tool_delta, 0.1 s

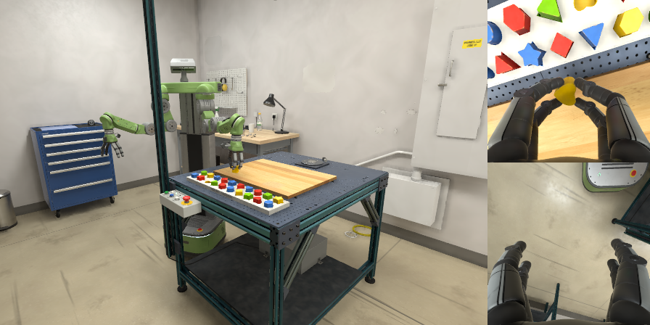R -936 434 1912, 0 100 0, 94 0 -35, 126, tips 18 -74 147, 18 74 147, -18 74 147, -18 -74 147. L -53 423 1523, -5 100 -3, -40 1 92, 14, tips 18 15 146, 18 -15 146, -18 -17 146, -18 16 146. Base. Camera 523, 0 25 97, 100 1 0

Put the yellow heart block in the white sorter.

R500500500500500500500 L540507502498500538486t500497499i500505498m500505498r500495498 B500500500
